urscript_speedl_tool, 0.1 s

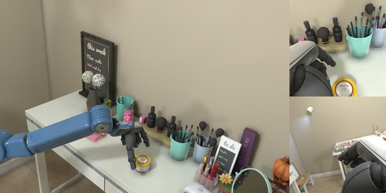R -606 620 435, 79 55 28, 49 -30 -82, 136, tips 21 -15 175, 30 148 177, 6 149 178, -18 150 173, -40 147 146. L 43 801 948, 40 90 -16, -37 0 -93, 96, tips 21 14 175, 21 -145 177, 9 -62 105, -14 -57 94, -31 -56 85. Camera 883, 4 48 88, 100 -8 0

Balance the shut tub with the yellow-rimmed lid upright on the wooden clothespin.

speedl(in_tool([0.000, 0.000, 0.000, 0.00, 0.00, 0.00]), a=5) # right
rq_move(0) # right
set_thumb([0.000, 0.000, 0.000]) # right
set_index([0.000, 0.000, 0.000]) # right
set_middle([0.000, 0.000, 0.000]) # right
set_ring([0.000, 0.000, 0.000]) # right
set_little([0.000, 0.000, 0.000]) # right
speedl(in_tool([-0.031, 0.012, 0.102, 0.00, 0.00, 0.00]), a=5) # left
rq_move(111) # left
set_thumb([0.001, -0.033, -0.004]) # left
set_index([0.001, 0.040, -0.003]) # left
set_middle([0.000, 0.000, 0.000]) # left
set_ring([0.000, 0.000, 0.000]) # left
set_little([0.000, 0.000, 0.000]) # left
